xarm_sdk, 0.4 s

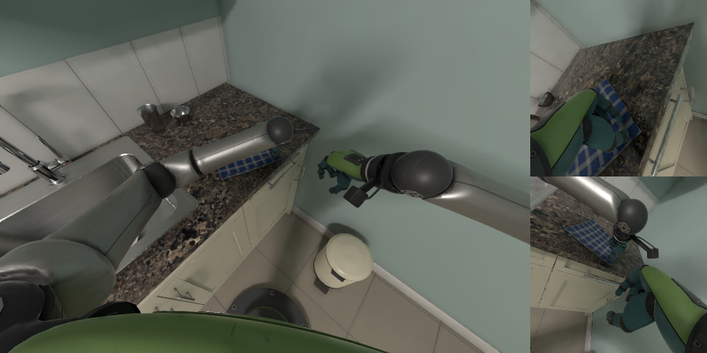R 432 -108 125, 12 9 -99, 79 59 14, 18, tips 15 23 125, 15 70 126, 6 43 75, -10 40 66, -21 39 59. L 613 61 21, 0 1 -100, -93 -36 -1, 6, tips 15 -32 124, 15 -62 126, 6 -43 74, -10 -41 66, -22 -39 59. Camera 123 11 533, 59 9 -80, 15 -99 0
right.set_servo_cartesian([431.7, -108.1, 124.5, 171.8, 0.1, 126.9])
right.set_gripper_position(161)
right.move_thumb(15.1, 23.2, 124.9)
right.move_index(15.4, 69.5, 125.8)
right.move_middle(6.4, 43.4, 74.5)
right.move_ring(-9.8, 40.1, 66.0)
right.move_little(-20.9, 39.3, 59.4)
left.set_servo_cartesian([612.5, 61.3, 21.3, -179.6, 0.5, -68.6])
left.set_gripper_position(50)
left.move_thumb(15.3, -31.8, 124.5)
left.move_index(15.5, -61.9, 125.6)
left.move_middle(5.9, -43.0, 73.8)
left.move_ring(-10.2, -40.5, 66.3)
left.move_little(-21.5, -39.2, 59.3)

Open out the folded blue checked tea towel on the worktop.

right.move_thumb(15.2, 23.2, 124.9)
right.move_index(15.3, 69.5, 125.8)
right.move_middle(6.2, 43.6, 74.5)
right.move_ring(-9.6, 39.9, 65.9)
right.move_little(-21.0, 39.3, 59.7)
left.set_gripper_position(0)
left.move_thumb(14.4, -39.3, 124.5)
left.move_index(16.2, -52.5, 125.7)
left.move_middle(5.8, -43.1, 74.1)
left.move_ring(-10.3, -40.6, 66.5)
left.move_little(-20.9, -39.2, 59.0)
